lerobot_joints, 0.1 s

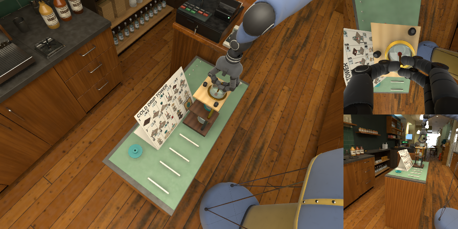R joints 123 41 -127 122 -68 15 -14, 642 -244 1235, -3 -3 -100, -100 1 3, 0, tips 0 -12 159, 15 9 160, -15 4 158. Torso joints 925. Base. Camera 583 354 1910, 21 -43 -88, -83 -56 8
{"j1.pos": 123.5, "j2.pos": 40.6, "j3.pos": -127.2, "j4.pos": 122.0, "j5.pos": -67.6, "j6.pos": 14.9, "j7.pos": -13.9, "grip.pos": 0, "thumb_x.pos": 0.0, "thumb_y.pos": -11.8, "thumb_z.pos": 159.0, "index_x.pos": 15.2, "index_y.pos": 9.0, "index_z.pos": 160.0, "middle_x.pos": -15.2, "middle_y.pos": 3.7, "middle_z.pos": 158.1, "t1.pos": 925.2, "forward.pos": 0.0, "left.pos": 0.0, "turn_left.pos": 0.0}

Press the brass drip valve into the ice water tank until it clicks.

{"j1.pos": 123.5, "j2.pos": 40.6, "j3.pos": -127.2, "j4.pos": 122.1, "j5.pos": -67.6, "j6.pos": 14.9, "j7.pos": -13.8, "grip.pos": 0, "thumb_x.pos": 0.0, "thumb_y.pos": -6.3, "thumb_z.pos": 156.1, "index_x.pos": 15.2, "index_y.pos": 0.5, "index_z.pos": 155.6, "middle_x.pos": -15.2, "middle_y.pos": 2.3, "middle_z.pos": 157.5, "t1.pos": 925.2, "forward.pos": 0.0, "left.pos": 0.0, "turn_left.pos": 0.0}
